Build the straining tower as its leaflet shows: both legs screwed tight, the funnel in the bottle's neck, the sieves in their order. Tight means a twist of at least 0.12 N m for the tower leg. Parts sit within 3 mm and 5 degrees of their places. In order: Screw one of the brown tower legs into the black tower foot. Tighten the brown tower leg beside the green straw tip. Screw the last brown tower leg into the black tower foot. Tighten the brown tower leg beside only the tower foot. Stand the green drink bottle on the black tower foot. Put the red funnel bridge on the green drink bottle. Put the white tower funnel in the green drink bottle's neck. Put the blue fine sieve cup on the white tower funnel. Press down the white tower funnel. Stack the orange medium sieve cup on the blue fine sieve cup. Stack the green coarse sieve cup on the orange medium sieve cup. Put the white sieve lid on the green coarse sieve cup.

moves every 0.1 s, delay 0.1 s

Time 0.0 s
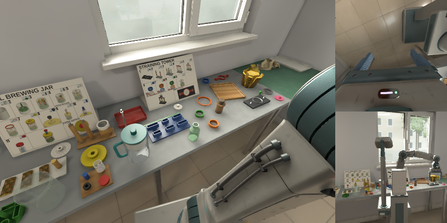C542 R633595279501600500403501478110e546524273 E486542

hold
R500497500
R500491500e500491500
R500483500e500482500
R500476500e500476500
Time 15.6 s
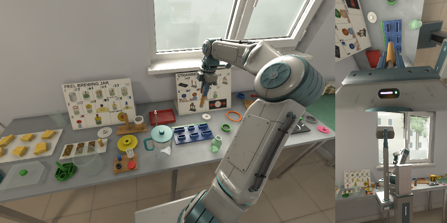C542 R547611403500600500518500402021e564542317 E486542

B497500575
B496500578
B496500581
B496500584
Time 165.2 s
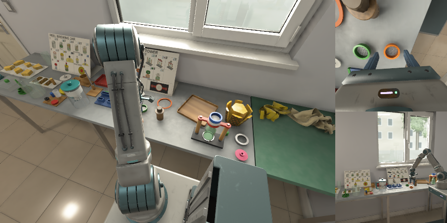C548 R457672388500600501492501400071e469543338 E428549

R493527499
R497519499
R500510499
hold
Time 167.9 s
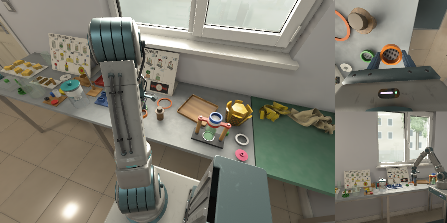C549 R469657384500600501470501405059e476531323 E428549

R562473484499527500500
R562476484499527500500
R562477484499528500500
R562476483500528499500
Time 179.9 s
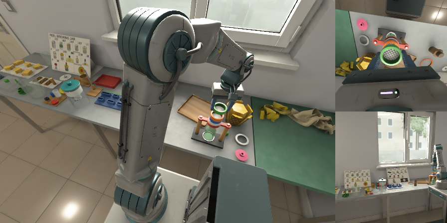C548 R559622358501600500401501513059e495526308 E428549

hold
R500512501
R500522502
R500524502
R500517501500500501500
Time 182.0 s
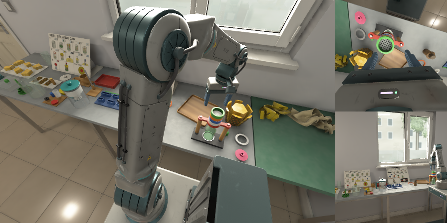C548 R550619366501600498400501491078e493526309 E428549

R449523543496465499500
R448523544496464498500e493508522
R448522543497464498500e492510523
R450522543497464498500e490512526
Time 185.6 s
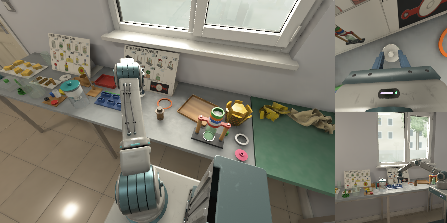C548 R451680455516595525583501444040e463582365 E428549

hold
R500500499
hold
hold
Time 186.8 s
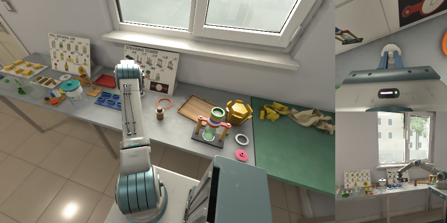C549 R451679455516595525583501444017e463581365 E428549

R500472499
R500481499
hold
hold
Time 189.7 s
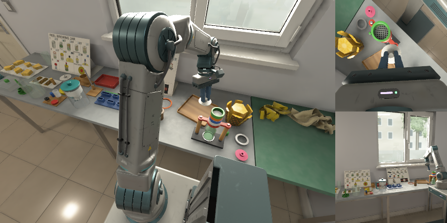C548 R550619367510596473406500465017e491531319 E428549

R529495473500519500500
R518497483500512500500
R509498492499506499500
R505499497
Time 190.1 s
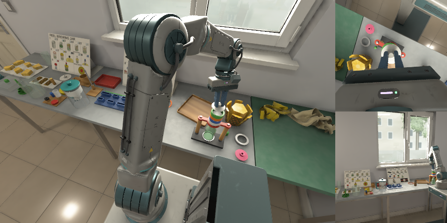C548 R558617358505596471401500485017e495531319 E428549

hold
R501500500500500500500
R500500500
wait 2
R499511500
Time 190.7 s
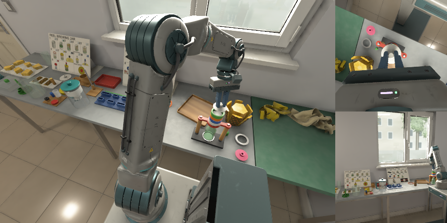C548 R559617358505596471401501486017e495531319 E428549

R499521500
R500522500
R501515501
R500508500
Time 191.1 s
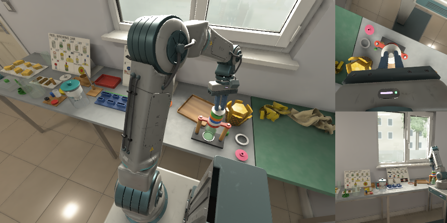C549 R559624358505595471401501486017e496533322 E428549

hold
hold
hold
hold
R500503500500500500528
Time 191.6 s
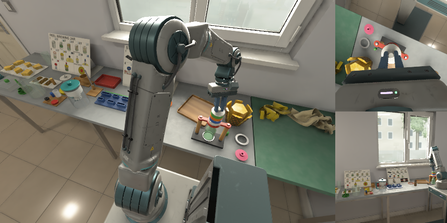C548 R559625358505596471401501486017e496533322 E428549

hold
hold
hold
R500493499
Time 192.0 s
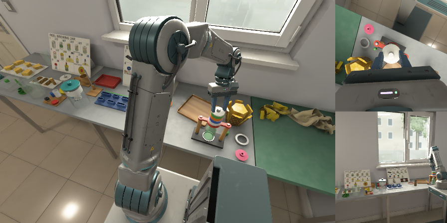C548 R559625359505596471401501486044e496533322 E428549

R500477499
R497460496
R491452490
R488457486
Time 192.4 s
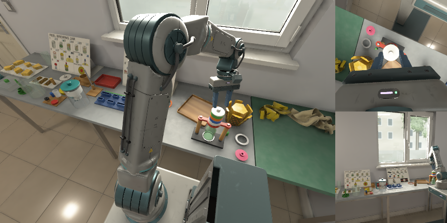C548 R558612357505596471401501486045e494529316 E428549

R487470485
R490484488
R494493493
R497498497
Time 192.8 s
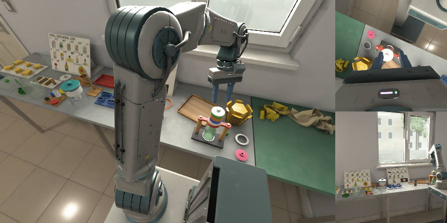C548 R554603352505596471401501486045e491526308 E428549

hold
hold
hold
hold
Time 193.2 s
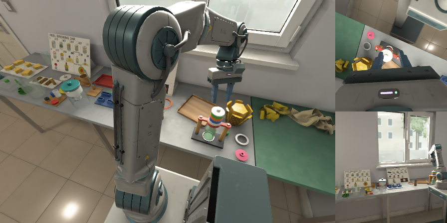C548 R553603352505596471401501486045e490526308 E428549

hold
hold
hold
hold
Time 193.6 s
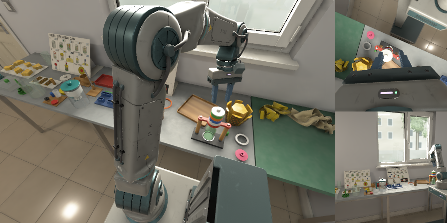C548 R553603352505596471401501486045e490526308 E428549

done
